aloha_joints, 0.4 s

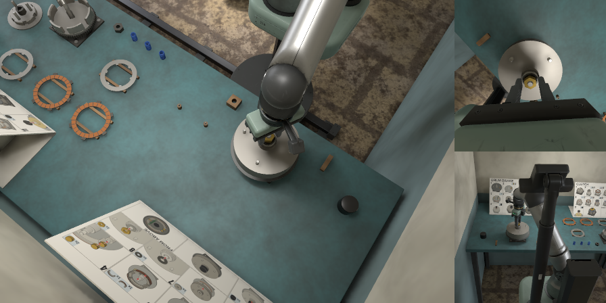R joints -54 30 -39 96 22 61 127, 513 223 131, 0 0 -100, 88 -48 0, 34. Torso joints 485. Camera 811 318 863, -27 -19 -94, -58 81 0
[-0.948, 0.530, -0.689, 1.682, 0.375, 1.067, 2.210, 0.31, 0.485]

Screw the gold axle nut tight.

[-0.876, 0.503, -0.584, 1.686, 0.311, 1.048, 1.712, 0.31, 0.485]
